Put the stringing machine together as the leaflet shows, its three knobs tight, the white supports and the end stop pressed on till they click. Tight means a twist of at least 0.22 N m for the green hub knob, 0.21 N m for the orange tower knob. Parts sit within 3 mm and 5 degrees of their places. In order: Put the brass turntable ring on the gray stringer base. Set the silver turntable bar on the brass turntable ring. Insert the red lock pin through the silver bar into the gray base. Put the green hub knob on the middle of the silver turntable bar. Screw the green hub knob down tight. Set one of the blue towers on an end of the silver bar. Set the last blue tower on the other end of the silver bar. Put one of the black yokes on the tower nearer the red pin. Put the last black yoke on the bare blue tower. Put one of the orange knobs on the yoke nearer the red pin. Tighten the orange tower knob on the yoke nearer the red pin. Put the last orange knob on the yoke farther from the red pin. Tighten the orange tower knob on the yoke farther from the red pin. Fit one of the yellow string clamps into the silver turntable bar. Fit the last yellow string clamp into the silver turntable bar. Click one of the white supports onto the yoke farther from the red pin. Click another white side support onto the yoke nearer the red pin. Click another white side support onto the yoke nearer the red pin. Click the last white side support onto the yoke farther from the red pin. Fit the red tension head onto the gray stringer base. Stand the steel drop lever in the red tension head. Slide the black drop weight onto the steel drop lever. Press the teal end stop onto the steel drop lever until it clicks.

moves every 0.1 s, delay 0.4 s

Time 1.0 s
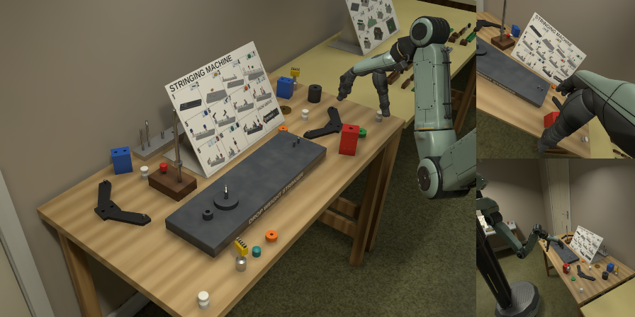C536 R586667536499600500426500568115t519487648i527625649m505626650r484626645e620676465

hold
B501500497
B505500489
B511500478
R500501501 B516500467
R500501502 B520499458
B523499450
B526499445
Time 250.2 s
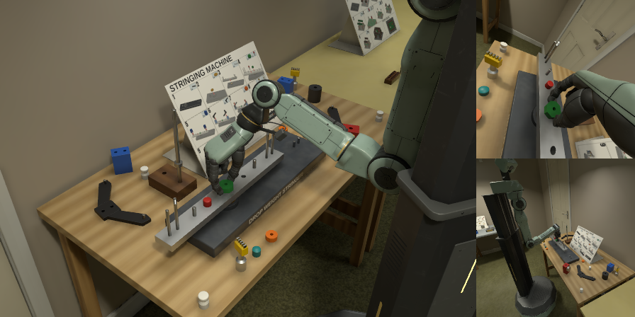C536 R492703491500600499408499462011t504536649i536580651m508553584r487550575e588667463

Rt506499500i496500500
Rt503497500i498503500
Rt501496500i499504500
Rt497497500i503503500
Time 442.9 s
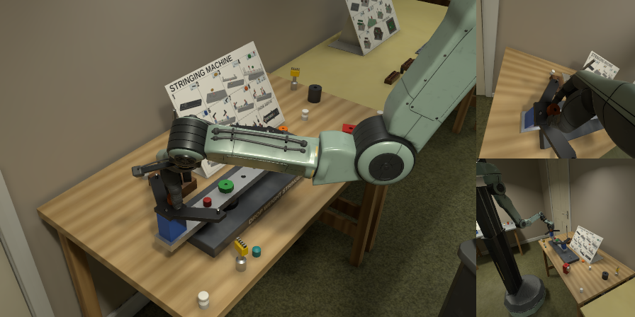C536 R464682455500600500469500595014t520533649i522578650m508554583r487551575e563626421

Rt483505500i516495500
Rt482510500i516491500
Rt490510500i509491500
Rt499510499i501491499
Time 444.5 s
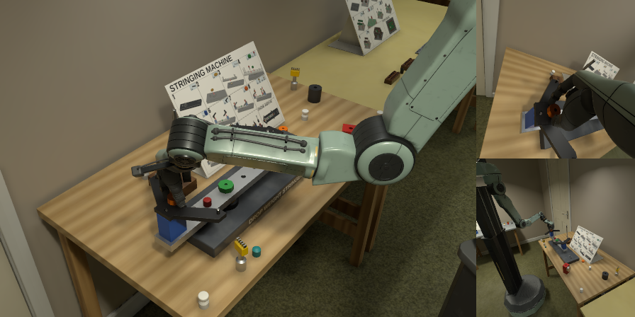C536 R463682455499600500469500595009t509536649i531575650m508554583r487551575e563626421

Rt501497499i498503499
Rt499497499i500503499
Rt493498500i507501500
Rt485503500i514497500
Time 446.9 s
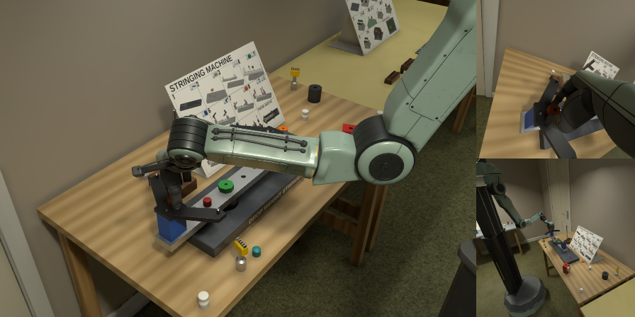C536 R464682455499600500469500595014t520533649i521578650m508554583r487551575e563626421

Rt484509500i516491500
Rt492509500i508491500
Rt501509500i500491499
Rt507510499i494491498
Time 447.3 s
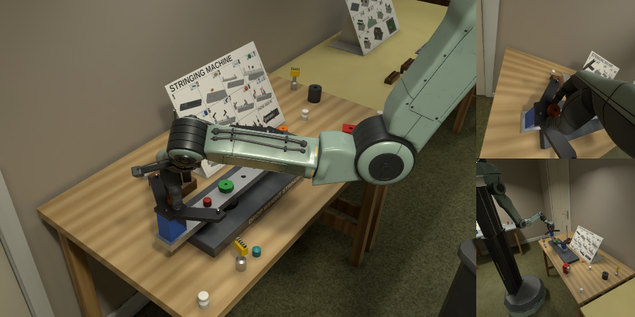C536 R464682455500600500469500595017t513531648i529580650m508554583r487551575e563626421

Rt508510499i494492498
Rt509506499i496495498
Rt509505499i495495498
Rt511505499i494496498
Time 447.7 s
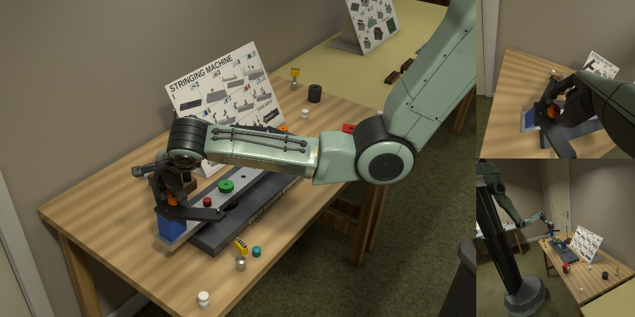C536 R464682454500600500469500595003t501540649i540570650m508554583r487551575e563626421

Rt512505499i493497498
Rt513506498i492496497
Rt514507498i492495498
Rt512508498i492493498
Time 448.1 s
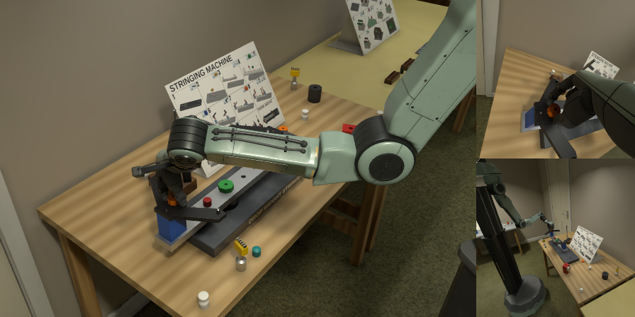C536 R464682454500600500469500595003t504539648i537570650m508554583r487551575e563626421

Rt511509497i494492497
Rt508510497i497491497
Rt503499499i498502499
Rt501496500i499504500
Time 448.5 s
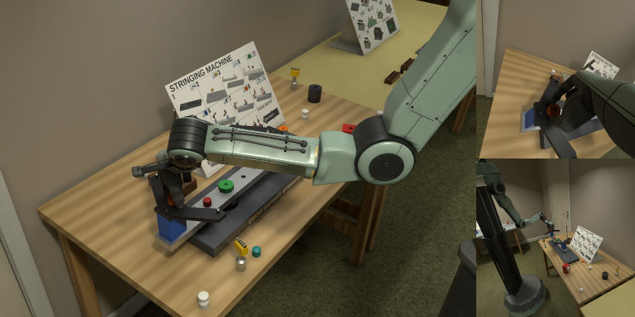C536 R464682455500600500469500595012t514534649i527577650m508554583r487551575e563626421

Rt499497500i502504500
R500500500t492499500i508501500
Rt484504500i515496500
Rt482509500i516492500
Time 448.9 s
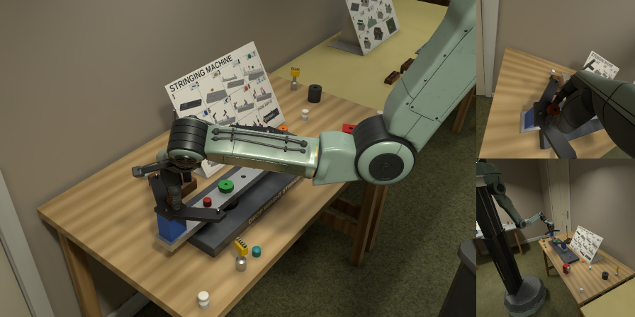C536 R464682455500600500469500595014t521533648i521578650m508554583r487551575e563626421

Rt488510500i511491500
Rt498510499i503491499
Rt505510499i496491498
Rt508510499i494491498
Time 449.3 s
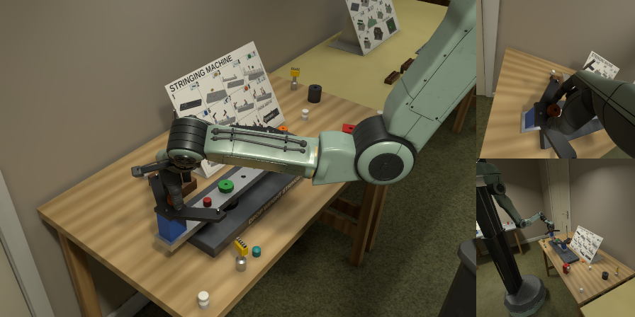C536 R463682455500600500469500595017t512531648i530580650m508554583r487551575e563626421

Rt509506500i495494499
Ri495495499
Rt510505499i494496498
Rt511505498i493496497
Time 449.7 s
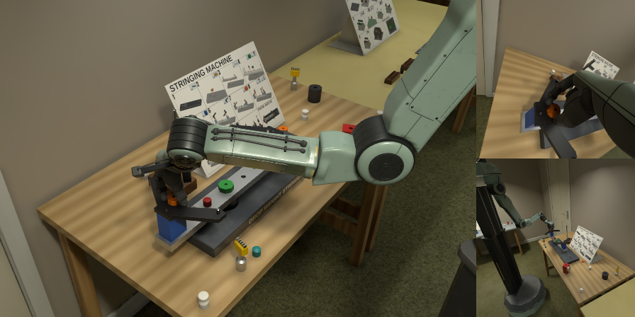C536 R464682454500600500469500595002t502541648i539569649m508554583r487551575e563626421

Rt513506498i493496497
Rt513507498i492495497
Rt513508498i492494498
Rt512510498i493493498
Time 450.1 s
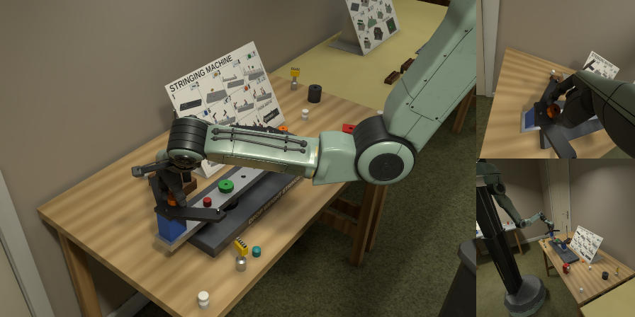C536 R463682455500600500469500595006t505538649i535572650m508554583r487551575e563626421

Rt510511497
Rt504501499i497500499
Rt502497499i499503499
Ri500504500
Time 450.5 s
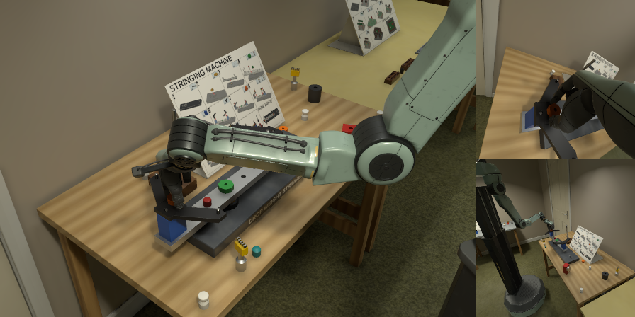C536 R464682455500600500469500595013t515533649i526577650m508554583r487551575e563626421

Rt495498500i505502500
Rt487502500i513498500
Rt482507500i517493500
Rt484510500i514491500
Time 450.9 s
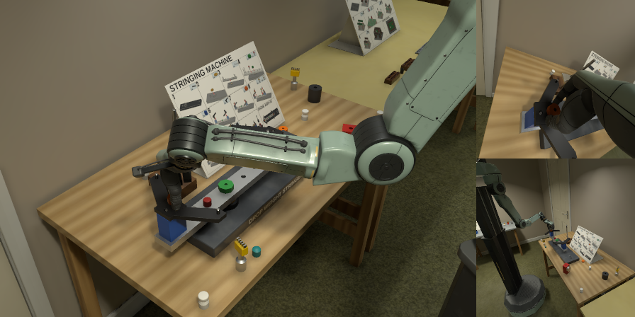C536 R464682455500600500469500595016t521531648i520579650m508554583r487551575e563626421

Rt493510500i506491500
Rt502510500i498491499
Rt508510499i494491498
Rt509507499
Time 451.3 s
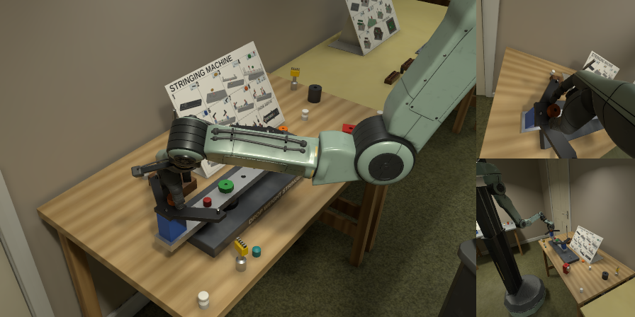C536 R463682455500600500469500595012t505534648i537577650m508554583r487551575e563626421

Rt509506499i495495498
Rt510505499i495495498
Rt511505499i494496498
Rt512505499i493496498
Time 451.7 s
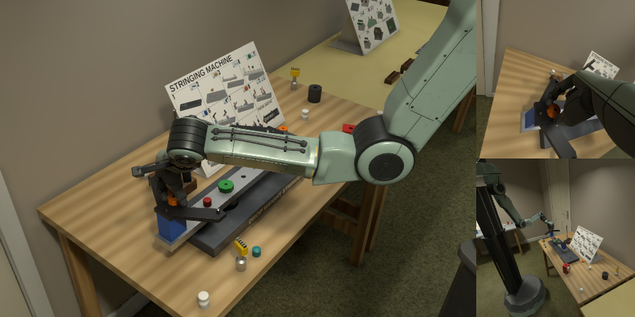C536 R464682454500600500469500595001t502541649i538569650m508554583r487551575e563626421

Rt513506498i491496497
Rt514507498i492495497
Rt513509497i493493497
Rt511510498i495491498
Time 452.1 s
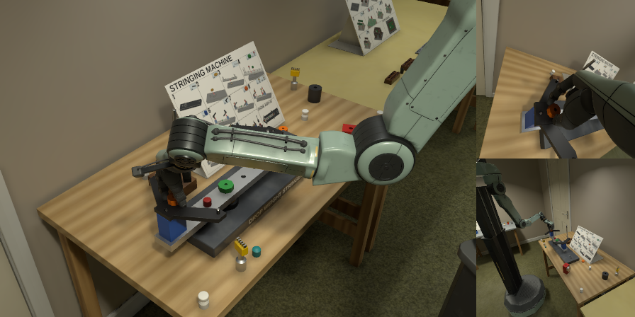C536 R464682455500600500469500595006t506537648i534572650m508554583r487551575e563626421

Rt506501500i496500500
Rt503499500i498502500
Rt502497499i499504499
Rt498498499i503502499
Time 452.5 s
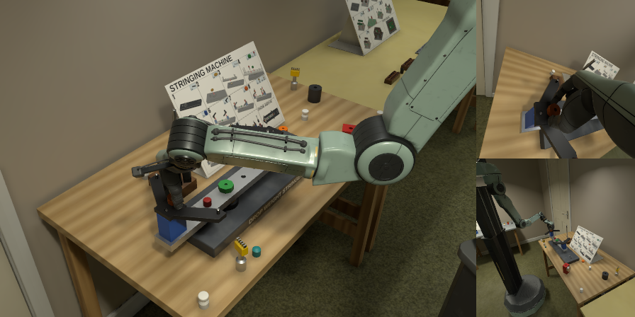C536 R464682455500600500469500595013t516533649i525577650m508554583r487551575e563626421

Rt490500500i510500500
Rt483505500i516495500
Rt483510500i516491500
Rt490510500i509491500
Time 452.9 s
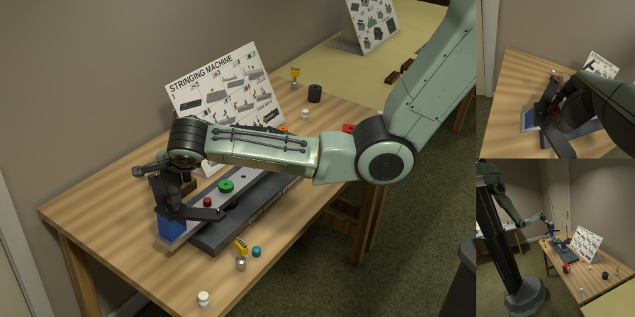C536 R463682455500600500469500595018t522530648i521581650m508554583r487551575e563626421

Rt499510499i501491499
Rt506510499i495491498
Rt508510499i494491498
Rt508506500i495495499
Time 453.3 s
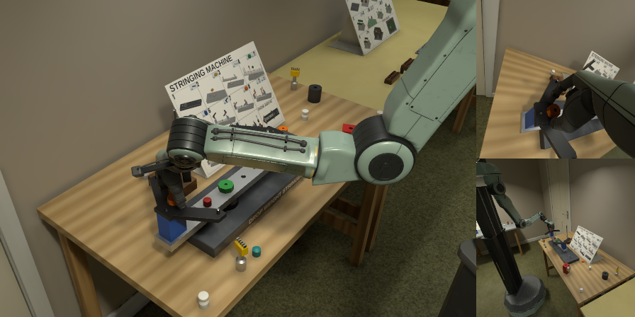C536 R463682455500600500469500595009t503536649i540575650m508554583r487551575e563626421

Rt509505499i495495498
Rt510505499i494496498
Rt511505499i493497498
R500500500t513505498i492497497
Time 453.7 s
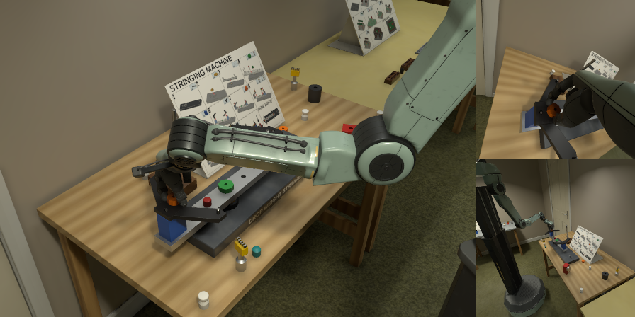C536 R464682454500600500469500595001t503541648i538569649m508554583r487551575e563626421

Rt514506498i492495497
Rt513508498i492494498
Rt512509498i494492498
hold
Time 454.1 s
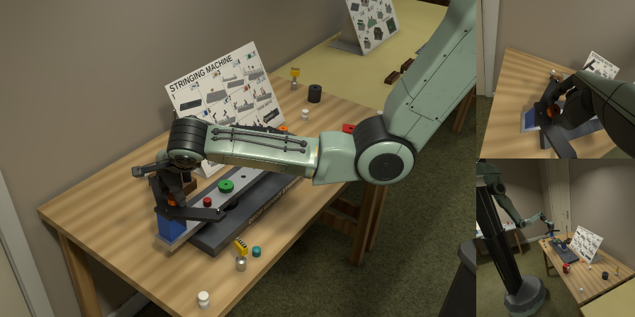C536 R463682455499600500469500595006t506537648i534572650m508554583r487551575e563626421

Rt504500499i498500499
Rt502497499i499503499
Rt499497499i500503499
Rt493498500i507501500
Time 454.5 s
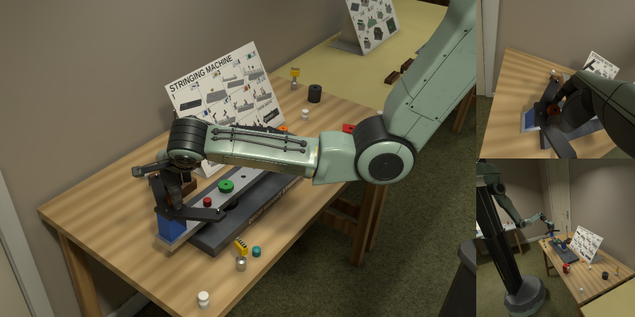C536 R463682455500600500469500595014t519533649i522578650m508554583r487551575e563626421

Rt485503500i514497500
Rt482508500i517492500
Rt486510500i512491500
Rt495509500i504492500
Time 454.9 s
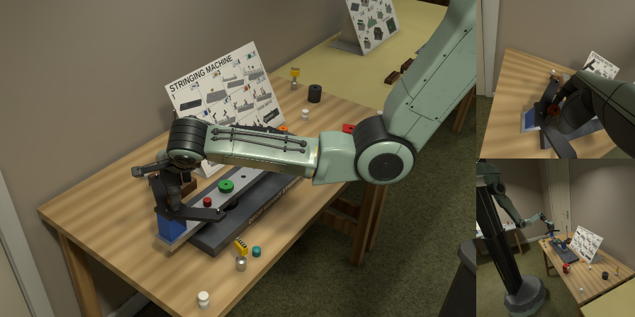C536 R463682455500600500469500595017t522531648i521581649m508554583r487551575e563626421

Rt504509500i497491499
Rt508510499i494490498
Rt509507500i495494499
Rt509505499
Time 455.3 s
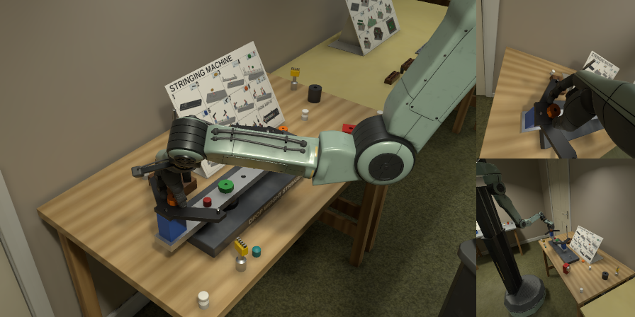C536 R463682455500600500469500595008t502537648i540574650m508554583r487551575e563626421

Rt510505499i495496498
Rt511505499i494497498
Rt512505498i492497497
Rt513506498i492496497
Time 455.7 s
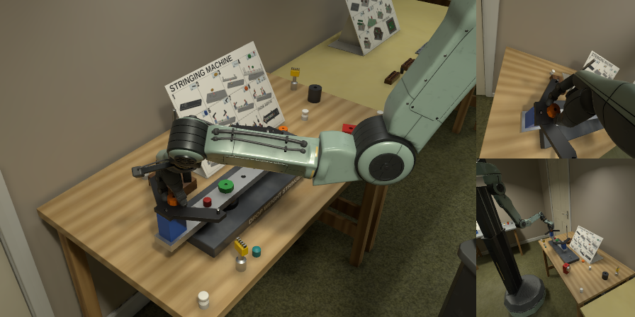C536 R464682454500600500469500595001t503541649i537569650m508554583r487551575e563626421

Rt513507498i492495498
Rt512508498i493493498
Rt510509498i495492498
Rt505500499i496500499
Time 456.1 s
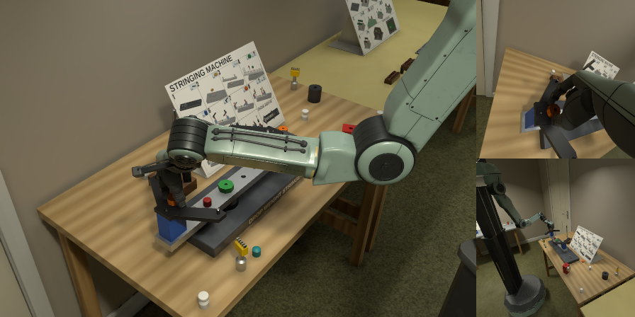C536 R464682455500600500469500595007t508537648i532573650m508554583r487551575e563626421

Rt503497499i498503499
Rt502496499i500504499
Rt496498500i504502500
Rt488501500i511499500
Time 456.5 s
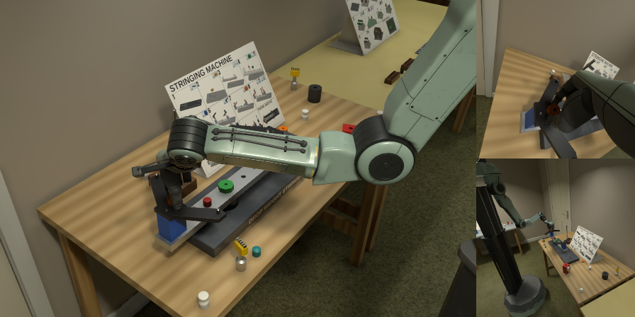C536 R464682455500600500469500595013t519534649i522578650m508554583r487551575e563626421

Rt482506500i516494500
Rt484510500i516491500
Rt492510500i508491500
Rt501510500i500491499
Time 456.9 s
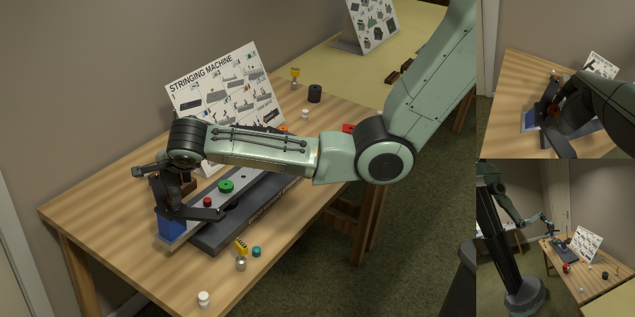C536 R463682455500600500469500595019t518530648i523582650m508554583r487551575e563626421

Rt507510499i494491498
Rt508510499i494492498
Rt509506500i496495499
Rt509505499i495496498
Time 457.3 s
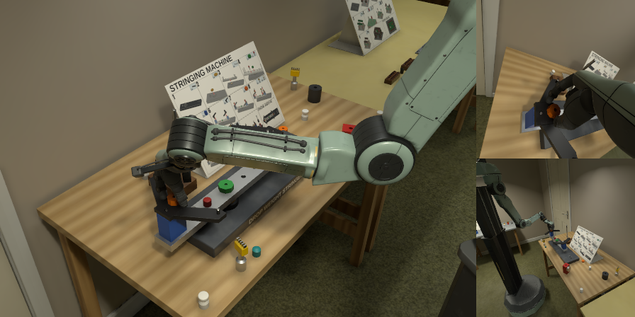C536 R463682455500600500469500595006t501538648i541573650m508554583r487551575e563626421

Rt511505499i494497498
Rt512505499i493497498
Rt513506498i492496498
Rt513507498i492495498
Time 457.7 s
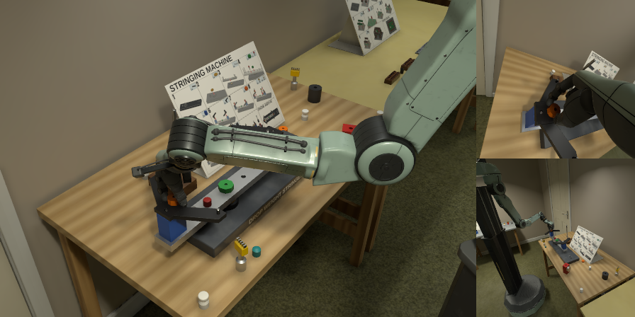C536 R464682454500600500469500595001t503541648i537569650m508554583r487551575e563626421

Rt513508497i493494497
R500500500t511510497i494492497
hold
Rt503499500i497502500
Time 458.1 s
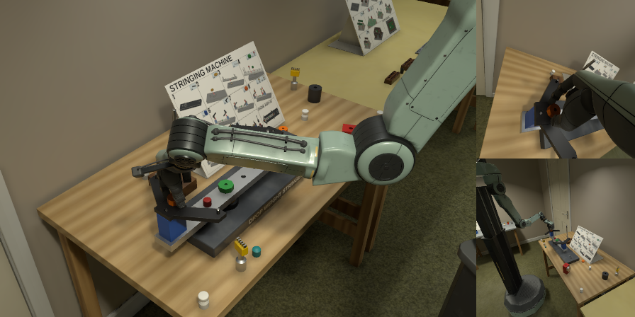C536 R464682455500600500469500595010t509535649i531575650m508554583r487551575e563626421

Rt501496500i499505500
Rt499497500i502504500
Rt492499500i509501500
Rt484504500i515496500
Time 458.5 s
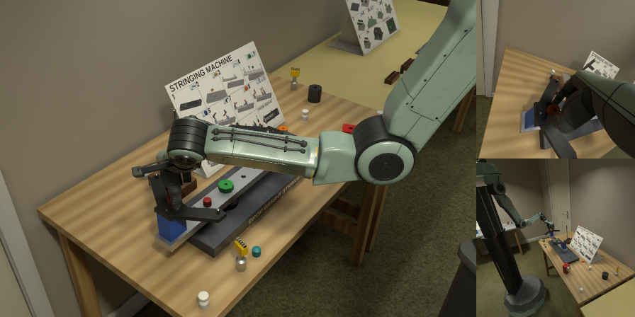C536 R464682455500600500469500595013t520533648i521577650m508554583r487551575e563626421

Rt482509500i516491500
Rt489510499i511491499
Rt498510499i503491499
Rt505509499i496491498
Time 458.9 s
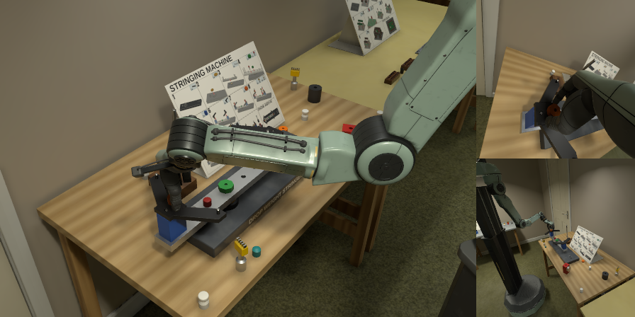C536 R463682455500600500469500595018t515530649i527581650m508554583r487551575e563626421

Rt508510499i494491498
Rt508507500i495495499
Rt509506500i495495499
Rt510505499i494496498
